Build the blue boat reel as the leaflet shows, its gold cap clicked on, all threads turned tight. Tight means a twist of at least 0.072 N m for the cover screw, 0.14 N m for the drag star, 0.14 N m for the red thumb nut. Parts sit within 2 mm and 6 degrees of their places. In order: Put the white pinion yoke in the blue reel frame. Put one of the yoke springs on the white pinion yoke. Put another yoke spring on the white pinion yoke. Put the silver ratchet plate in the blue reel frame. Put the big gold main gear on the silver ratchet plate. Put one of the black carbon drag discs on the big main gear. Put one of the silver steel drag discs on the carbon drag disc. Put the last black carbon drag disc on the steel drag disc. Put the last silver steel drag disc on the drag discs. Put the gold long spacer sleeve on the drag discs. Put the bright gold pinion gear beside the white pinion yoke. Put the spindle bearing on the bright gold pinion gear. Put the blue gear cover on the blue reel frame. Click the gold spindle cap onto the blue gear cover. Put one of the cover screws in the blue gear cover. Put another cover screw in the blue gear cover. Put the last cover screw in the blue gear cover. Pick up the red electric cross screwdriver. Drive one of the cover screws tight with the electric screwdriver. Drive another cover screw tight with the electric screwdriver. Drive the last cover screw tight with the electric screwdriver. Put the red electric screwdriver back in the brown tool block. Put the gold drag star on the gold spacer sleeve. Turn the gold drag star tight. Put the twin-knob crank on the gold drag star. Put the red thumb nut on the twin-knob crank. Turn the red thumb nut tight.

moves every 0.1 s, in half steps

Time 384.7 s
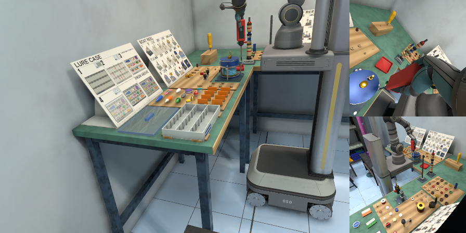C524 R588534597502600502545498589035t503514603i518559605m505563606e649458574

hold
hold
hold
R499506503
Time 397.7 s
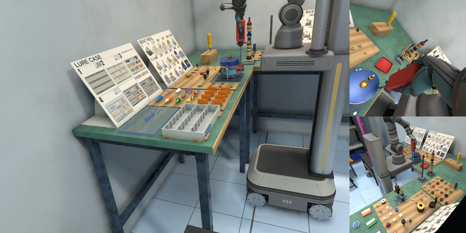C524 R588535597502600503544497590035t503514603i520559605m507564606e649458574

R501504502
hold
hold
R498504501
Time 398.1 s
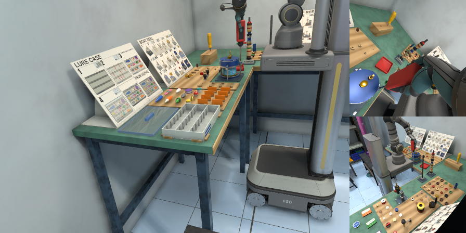C524 R588535597502600503544497590035t504514603i520559605m507564606e649458574

hold
Rt513537487
hold
R501506502
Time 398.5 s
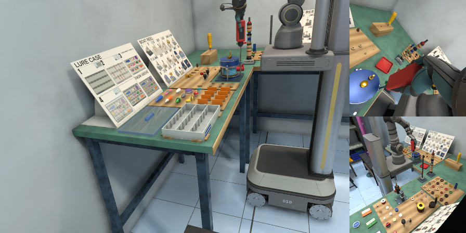C524 R588535597502600503543497590035t503514603i520559605m508564606e649458574

hold
R501504502
R499506503497502499500t516537487i496476490m497485496
hold
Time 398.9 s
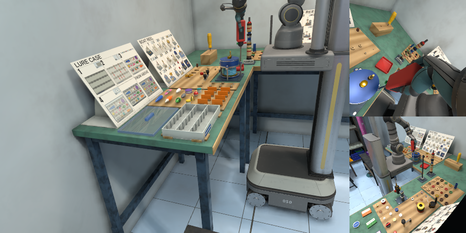C524 R588535597502600503544497590035t504514603i519559605m507564606e649458574

R498504501
Ri502477493m499485496
Ri503478493
hold
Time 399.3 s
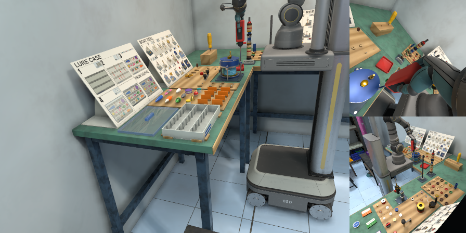C524 R588535597502600502544498590036t512513604i515561605m504562606e649458574

Rt505539486i501476492m500488496
hold
hold
R499506503
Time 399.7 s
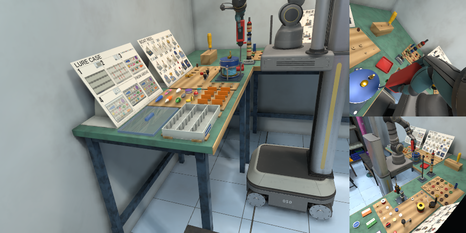C524 R588535597502600502544498590036t509513604i515561605m505563606e649458574

Rt506538486
hold
hold
hold
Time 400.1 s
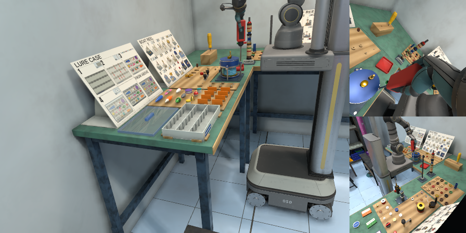C524 R588535597502600502543497590036t504514603i515560605m505564606e649458574

hold
hold
hold
hold
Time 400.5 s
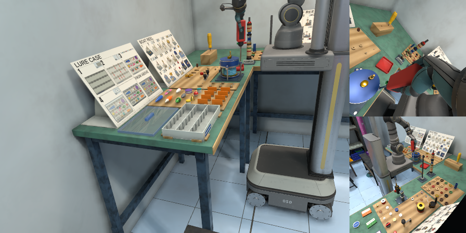C524 R588535597502600502543497590035t500515602i516560605m506564606e649458574

Rt515536488m499484495
R501504502
hold
hold
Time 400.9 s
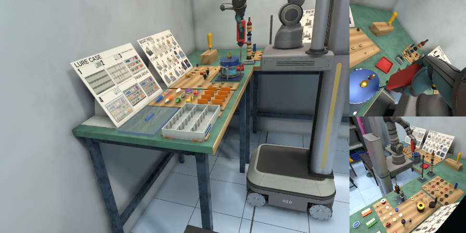C524 R588535597502600502543497590035t503514603i516560605m505564606e649458574

R498506501
hold
R500504500
hold
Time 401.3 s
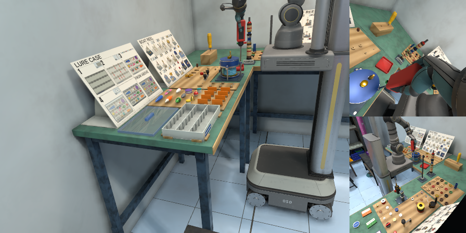C524 R588535597502600502544497590036t505514603i515560605m505563606e649458574

R499504503t509537488m499485495
hold
hold
hold
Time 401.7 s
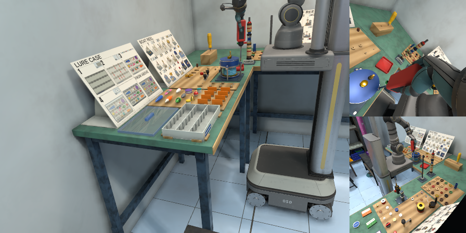C524 R588535597502600502543497590035t503514603i515560605m505564606e649458574

hold
hold
hold
hold
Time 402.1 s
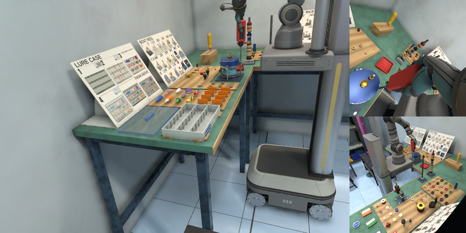C524 R588535597502600502543497590035t500514603i516560605m505564606e649458574

hold
hold
R498506501
hold
